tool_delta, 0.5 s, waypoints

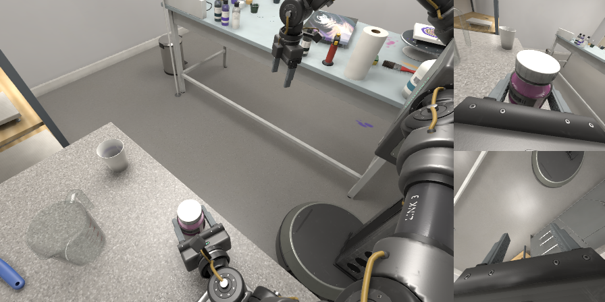R 200 456 719, 0 100 0, 31 0 -95, 84. L -77 581 257, -47 26 85, 88 0 48, 67. Camera 652, 2 77 64, 100 -3 0

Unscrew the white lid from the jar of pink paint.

R500500500500500563500 L511557532494500502492
